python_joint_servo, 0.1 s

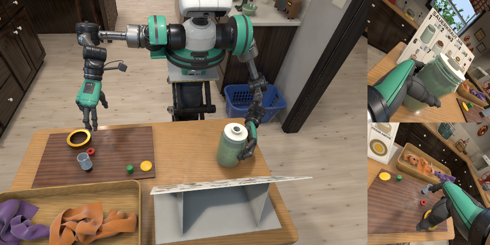R joints 73 97 -51 115 -104 73 -140, 461 -447 174, 0 1 -100, 95 -31 0, 96, tips 15 -12 123, 24 104 125, 6 106 125, -10 40 66, -21 39 59. L joints 23 28 -22 109 45 -29 72, 583 50 89, 29 -94 -20, -96 -29 -1, 95, tips 15 10 124, 20 -103 125, 4 -99 125, -13 -98 122, -28 -94 107. Torso joints 235. Base. Camera 1069 -250 760, -67 14 -73, 15 99 5
right.servo_j([1.277, 1.685, -0.884, 2.008, -1.811, 1.274, -2.451])
right.gripper.move(0.096)
right.move_thumb(0.015, -0.012, 0.123)
right.move_index(0.024, 0.104, 0.125)
right.move_middle(0.006, 0.106, 0.125)
right.move_ring(-0.010, 0.040, 0.066)
right.move_little(-0.021, 0.039, 0.059)
left.servo_j([0.401, 0.491, -0.393, 1.895, 0.783, -0.509, 1.251])
left.gripper.move(0.095)
left.move_thumb(0.015, 0.010, 0.124)
left.move_index(0.020, -0.103, 0.125)
left.move_middle(0.004, -0.099, 0.125)
left.move_ring(-0.013, -0.098, 0.122)
left.move_little(-0.028, -0.094, 0.107)
torso.move(0.235)
base.move(0.000, 0.000, 0.000)

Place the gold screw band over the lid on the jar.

right.servo_j([1.308, 1.766, -0.980, 1.953, -1.813, 1.208, -2.470])
right.move_index(0.024, 0.105, 0.125)
right.move_middle(0.006, 0.105, 0.125)
right.move_little(-0.022, 0.039, 0.058)
left.servo_j([0.404, 0.489, -0.391, 1.898, 0.781, -0.518, 1.256])
left.gripper.move(0.081)
left.move_thumb(0.016, -0.006, 0.127)
left.move_index(0.020, -0.097, 0.127)
left.move_middle(0.004, -0.090, 0.125)
left.move_ring(-0.012, -0.096, 0.122)
left.move_little(-0.028, -0.094, 0.108)
torso.move(0.234)
